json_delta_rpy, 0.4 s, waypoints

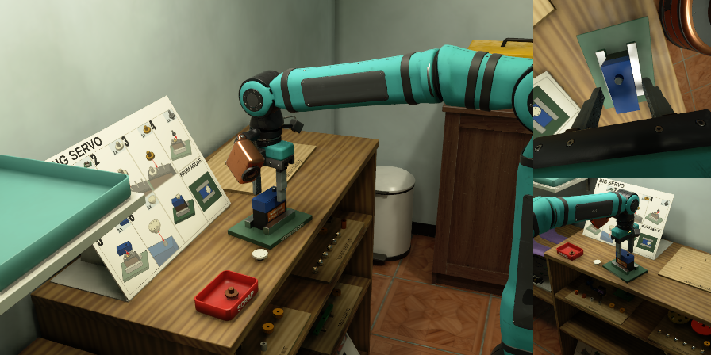R 589 -193 90, 0 0 -100, -89 45 0, 56. Camera 333 997 688, 19 -89 -42, -98 -19 -4

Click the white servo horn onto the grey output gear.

{"arm": {"position": {"x": -1.8, "y": 81.3, "z": 11.8}, "rotation": {"roll": 0.0, "pitch": -0.1, "yaw": 0.0}}}
